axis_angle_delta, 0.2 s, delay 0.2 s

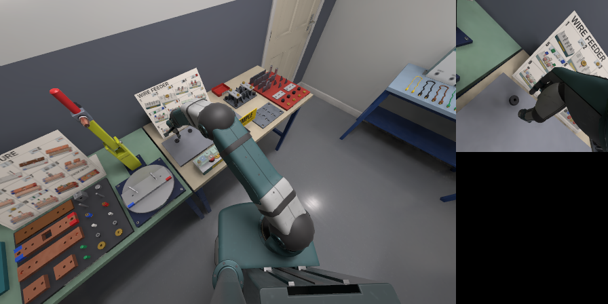R 595 462 104, 0 -2 -100, 76 65 -1, 27, tips 15 17 124, 15 74 126, 6 43 74. Base. Head -2 57. Camera 10 172 804, 54 -1 -84, -3 -100 0

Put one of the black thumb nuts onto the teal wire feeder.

position: 0.7 1.7 -5.0; rotation: 0.99 -0.15 -0.04 0.5; gripper: 2.6; thumb: 0.0 0.1 0.0; index: 0.0 0.1 0.0; middle: 0.0 0.0 0.1
base: 0.0 0.0 0.0
